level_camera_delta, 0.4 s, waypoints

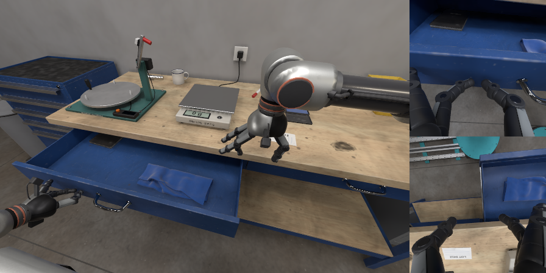R 152 342 324, 0 100 0, -97 0 26, 80, tips 0 -50 145, 23 100 131, 0 48 147, -23 102 129. L -483 546 323, 21 58 79, 97 0 -25, 12, tips 0 16 145, 23 -103 129, 0 -14 147, -23 -103 129. Base. Camera 602, 0 65 76, 100 0 0

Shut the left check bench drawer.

R500500500500500500501t500500500i500503497m500501500r500500500 L508500537498499500501t500499499i500501500m500500500r500500500 B500499500
